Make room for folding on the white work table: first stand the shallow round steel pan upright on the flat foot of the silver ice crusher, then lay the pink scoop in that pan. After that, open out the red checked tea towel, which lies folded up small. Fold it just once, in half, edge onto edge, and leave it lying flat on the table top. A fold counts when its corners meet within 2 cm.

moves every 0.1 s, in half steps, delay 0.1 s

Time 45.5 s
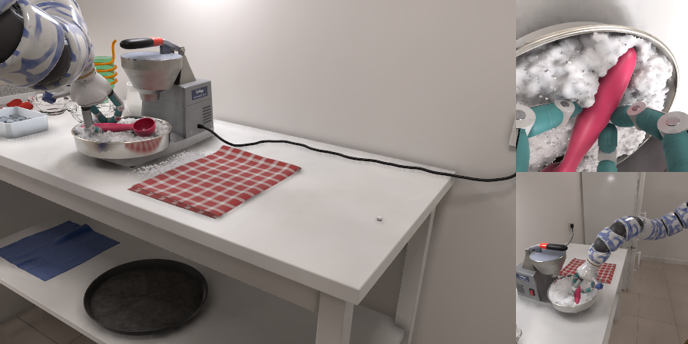C521 R411582531511588547520452585022t500474646i509512643m490512643e425526436

Rt500509497i501497500m500497500
Rt500500499i512500503m488500503
Rt500496500i517502504m484502504
Rt500495500i516505503m483502503
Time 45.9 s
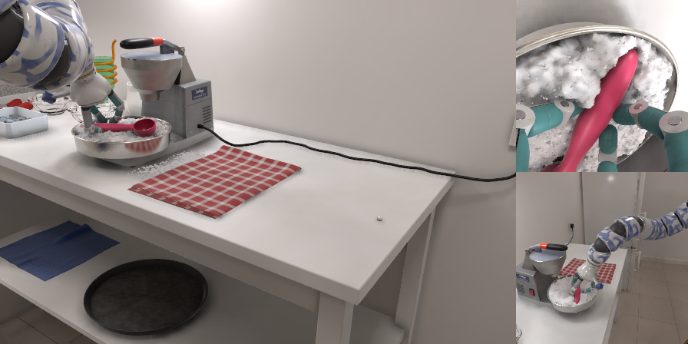C521 R411582531511588547520452585037t500472646i521513646m479514646e425526436

Ri512503502m487502502
Ri504501501m491501501
Ri500499500m499500500
Rt500499501m503500500
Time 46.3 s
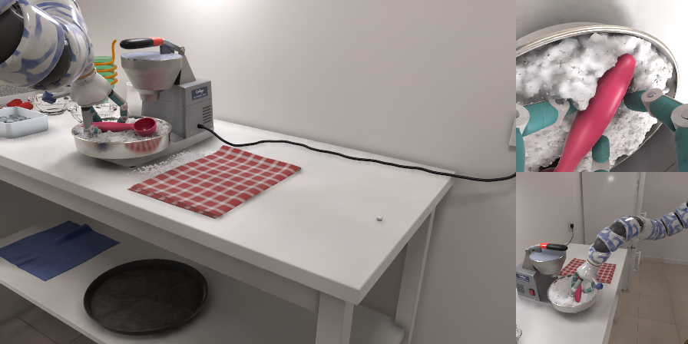C521 R411582531511588547520452585048t500469646i528515647m470516647e425526436

hold
Ri499500500
hold
Rt500501500
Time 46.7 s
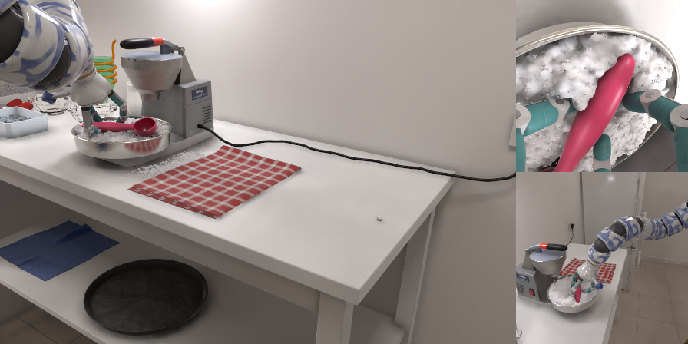C521 R411582531511588547520452585046t500469647i526515647m473515647e425526436

hold
hold
hold
hold
